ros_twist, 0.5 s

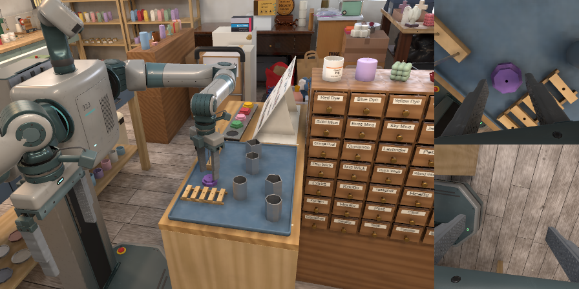R 306 -472 238, 0 0 -100, 0 -100 0, 128. L 467 49 53, 0 0 -100, 79 -62 0, 59. Camera 703 -872 715, -18 85 -50, 98 18 -6

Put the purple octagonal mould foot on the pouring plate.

right_twist: {linear: {x: 0.000, y: 0.000, z: 0.000}, angular: {x: 0.00, y: 0.00, z: 0.00}}
right_gripper: {position: 0.128}
left_twist: {linear: {x: 0.000, y: 0.000, z: -0.023}, angular: {x: 0.00, y: 0.00, z: 0.00}}
left_gripper: {position: 0.059}
